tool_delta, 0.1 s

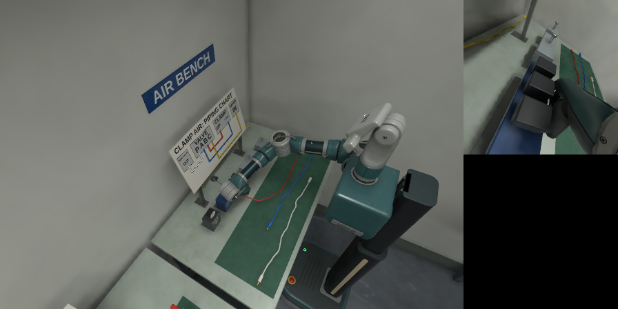R -36 1051 680, -10 99 7, 61 0 80, 0, tips 13 36 105, 18 57 108, 6 45 63, -10 43 55, -22 42 51. Base. Camera 1081, -5 74 67, 100 7 0

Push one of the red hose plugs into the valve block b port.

R496501500500500500501t506517489i504482487m500500500r500499500l500500500 B500500500
